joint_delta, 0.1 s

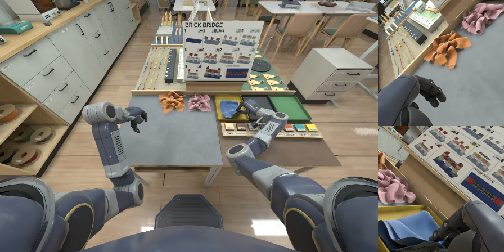R joints 1 43 59 57 35 -75 -92, 650 -312 58, 48 27 -83, 73 40 55, 0, tips 15 35 125, 25 49 125, 2 48 125, -10 43 56, -21 42 51. L joints 8 21 5 114 13 -100 -19, 470 236 143, 0 1 -100, -98 20 0, 55, tips 15 -12 124, 24 -82 125, 6 -82 125, -10 -40 66, -21 -40 59. Torso joints 533. Base. Head 0 54. Camera 106 0 644, 58 0 -81, 0 -100 0

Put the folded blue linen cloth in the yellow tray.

R513505486471476519500500t502526490i495489495m503490494r500500500l501500500 L500500500500500500500501t500500500m500500500r500500499l500500500 B500500500
